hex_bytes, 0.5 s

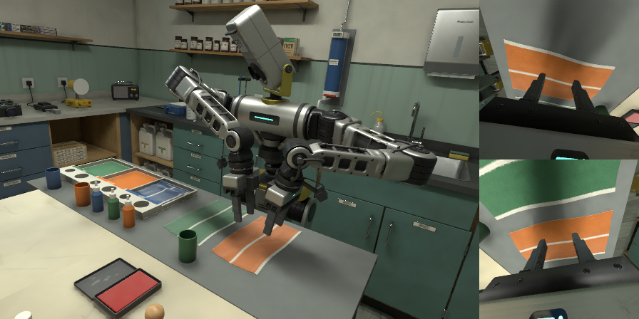R 42 402 747, 13 99 -10, 58 0 82, 50. L 118 402 693, -15 98 10, -58 0 -82, 52. Base. Camera 466, 2 31 95, 100 -7 0

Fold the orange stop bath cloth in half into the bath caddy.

7E07FA8BD7F480180283A8568008A3800800800861800800800
